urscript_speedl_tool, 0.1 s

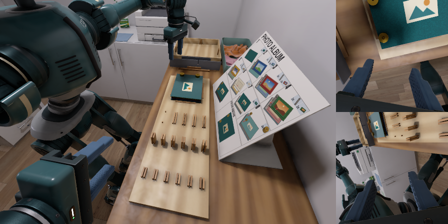R -118 252 138, 17 47 87, -9 89 -46, 51. L 29 316 692, 0 100 0, -62 0 -79, 56. Base. Camera 1316, -1 71 71, 100 2 0

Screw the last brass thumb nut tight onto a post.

speedl(in_tool([0.000, 0.000, 0.000, 0.00, 0.00, 0.00]), a=5) # right
rq_move(138) # right
speedl(in_tool([-0.067, 0.057, -0.140, 0.05, 0.00, 0.00]), a=5) # left
rq_move(116) # left
set_base([0.000, 0.000, 0.00])
